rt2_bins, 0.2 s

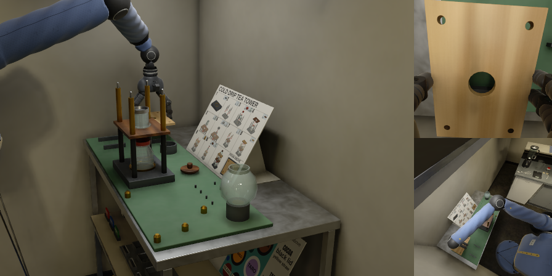R 738 331 114, 0 0 -100, -99 -16 0, 134, tips 0 -81 177, 15 76 178, -15 76 179. Base. Camera 482 -1605 643, 24 92 -31, 97 -25 1

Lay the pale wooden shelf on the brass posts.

0 128 128 154 128 128 128 55 128 128 128 128 128 128 128 128 128 128 128 128
